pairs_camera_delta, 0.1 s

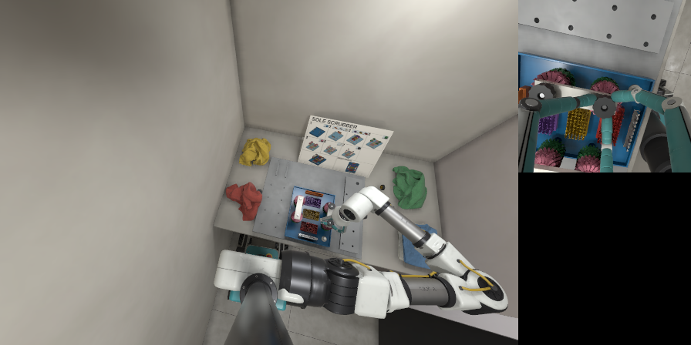R 340 242 986, 0 40 92, -54 77 -34, 25, tips 0 -19 198, 19 6 199, -14 12 198. Base. Camera 1910, -1 -40 -91

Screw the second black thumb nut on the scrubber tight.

position x=+0 y=-1 z=-1 rotation rx=+0.0 ry=+3.4 rz=+7.6 grip=-15 thumb thumb_x=+0 thumb_y=+14 thumb_z=-5 index index_x=-24 index_y=-5 index_z=-8 middle middle_x=+15 middle_y=-16 middle_z=-8 | base forward=+0 left=+0 turn_left=+0.0
